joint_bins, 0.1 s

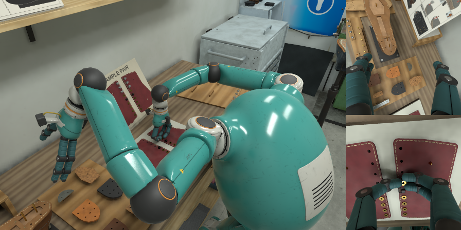R joints 116 11 -75 82 -92 90 -12, 390 171 845, 0 0 -100, 31 -95 0, 1, tips 0 -11 130, 12 6 129, -12 9 132. L joints 117 146 -62 119 -94 104 -6, 244 625 1129, 20 54 -82, 98 -7 19, 126, tips 0 75 145, 12 -74 147, -12 -74 147. Torso joints 390. Base. Camera -338 676 1611, 64 -50 -58, -62 -79 0

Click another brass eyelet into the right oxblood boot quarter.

128 128 128 128 128 128 128 1 128 128 128 128 128 128 128 128 128 128 128 128 128 128 128 128 255 128 128 128 128 128 128 128 128 128 128 128 128 128
